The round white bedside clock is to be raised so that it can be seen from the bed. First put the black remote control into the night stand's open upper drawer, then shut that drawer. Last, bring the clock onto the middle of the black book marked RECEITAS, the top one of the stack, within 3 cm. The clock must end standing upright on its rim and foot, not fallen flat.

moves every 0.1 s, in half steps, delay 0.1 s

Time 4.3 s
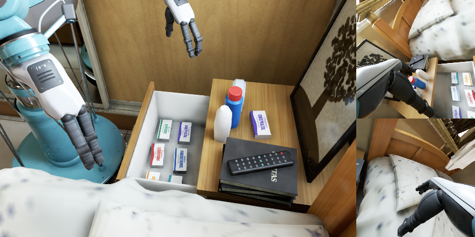C548 R457594330500600500558500418096t515488623i521606624m504606625e373547327 L498620431500600500442500582096t515512623i521394624m504394625e441573508

hold
R500498500 L507498490500502500500t500494501i500506501m500506500
R500492500 L518494473500504500500t500489501i500511501m500512500
R500486500 L533488452500508500500t500492501i500507501m500512500
R500482500 L549484435500512500500t500495500i500505500m500505500
R500478500 L558482422500516500500t500496500
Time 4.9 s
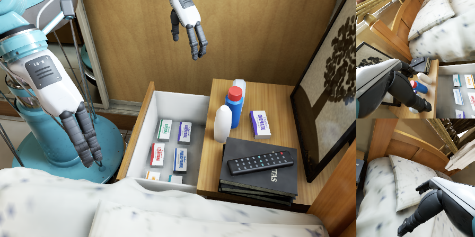C548 R457591330500600500558500419096t515488623i521606624m504606625e373546326 L504618422500600500447500585082t515502624i521404626m504406625e453576502

R500474500 L562480413500516500500t500488501i500508501m500503500
R500470500 L563478411500516500500t500498500i500500499m500501500
R500466500 L563478411498516499500t500502500i500499500
R500464500 L564478414498516499500e575498415
R500464500 L565478412498516499500e567494408
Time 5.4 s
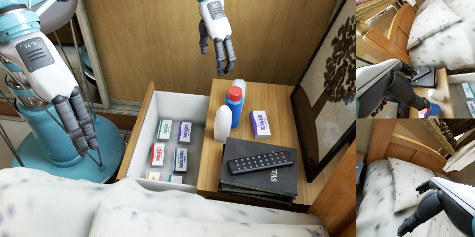C548 R457583330500600500558500419096t515488623i521606624m504606625e374543325 L521613399500600501460499592077t515499625i521406626m504407625e477577482

R500464500 L563478411498516499500
R501464498 L563478411500516500500
R500466500 L563478411500516500500
R500468500 L563478411498516499500
R500472500 L559480416498514499500
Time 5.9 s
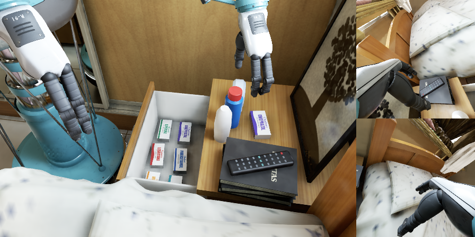C548 R457574330500600500558500419096t515488623i521606624m504606625e375539324 L538607376500600501474499597078t515500625i521406626m504407625e492570456

R500476500 L555482423498512499500
R500480500e504484497 L543486439498510499500
R500486500e502486496 L527490456498508499500
R500492500 L515496476
L505500489498502499500
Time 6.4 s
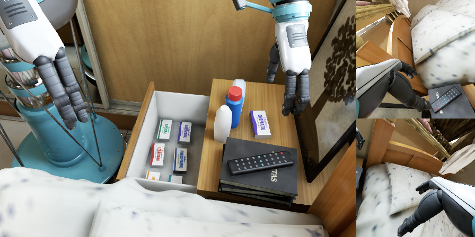C548 R457570330500600500558500419096t515488623i521606624m504606625e375536324 L548604362499600501482499598078t515500625i521406626m504407625e498560438

hold
L500500500
hold
L500502500
R500508500e503518504 L500508500e498510499
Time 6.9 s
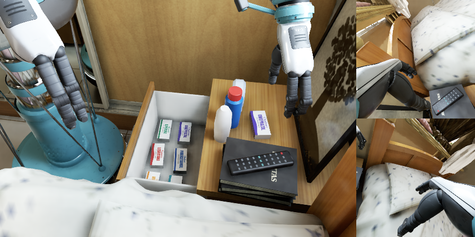C548 R457570330500600500558500419096t515488623i521606624m504606625e376536324 L548604362500600500482500598078t515500625i521406626m504407625e498560437

R500520500e504542505 L500520500e501522498
R500532500e506562505 L500534500e502538501
R501542498e509572505 L502544501e504546502
R501552498e509576505 L500552500e504550502
R500552500e508570502 L500550500502500501500e505550503
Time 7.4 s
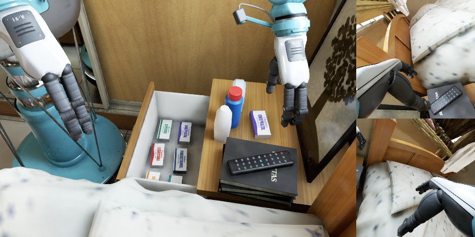C548 R457579329500600500558500418096t515488623i521606624m504606625e377552325 L548614362500600500482500598078t515500625i521406626m504407625e498570438

R502548501502500501500e509568500 L500548500e505552503
R502544501e512566499 L500544500e507554504
R500546500e509566500 L500548500e506556505
R498544499e508562497 L500544500e506554505
R500544500e510562498 L501542498e507552504
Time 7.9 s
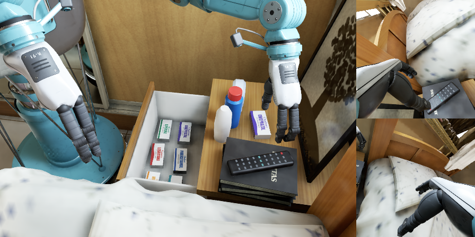C548 R457591330500600501558501418096t515488623i521606624m504606625e379569325 L548626362499600501482499598078t515500625i521406626m504407625e500584439

R500544500e512562499 L500544500e507552504
R500546500e512564499 L500546500e506552505
R500544500e512562499 L500544500e506552505
R500542500e512562499 L500542500e506550505
R500540500e512560499 L500542500e508550506
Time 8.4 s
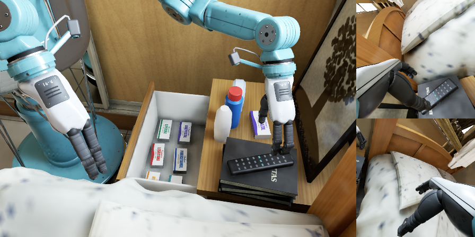C548 R457603330500600501558501419096t515488623i521606624m504606625e382586324 L548638362499600501482499598078t515500625i521406626m504407625e501597440

R500542500e512562499 L500542500e508550506
R500542500e513562500 L500540500e508550506
R500540500e513556496 L502540501e508548506
R500540500e509540482 L500540500e510548507
R500536500498500499500e509526469 L500536500e511546510
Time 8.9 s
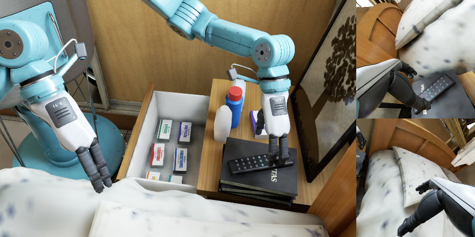C548 R457613330500600501558501419096t515488623i521606624m504606625e385600323 L548648362499600501482499598078t515500625i521406626m504407625e504610441

R500528500e510518467 L500526500498500499500e513542509
R499514502e509508478 L500512500e510526507
R499502502e504498488 Le504506505
hold
hold
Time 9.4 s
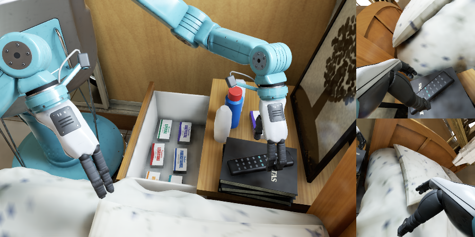C548 R457616330500600500558500419096t515488623i521606624m504606625e386602318 L548651362500600500482500598078t515500625i521406626m504407625e506615443

hold
L500502500
Lm500502500
L500514500t500496500i500503500m500505500
L500532500
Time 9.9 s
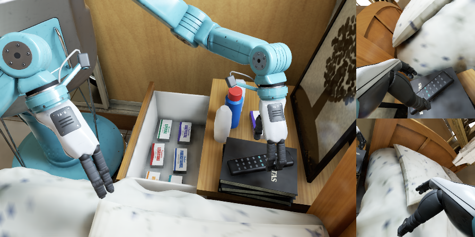C548 R457617330500600500558500419096t515488623i521606624m504606625e386602318 L548652362500600500482500598076t515499625i521407626m504409625e505616443

L499546502i500503500m500505500
L501552503t500497500i500503500m500505500
L501546503t500497500i500503500m500505500
L501536503t500497500i500503500m500505500
L500520500t500497500i500503500m500505500
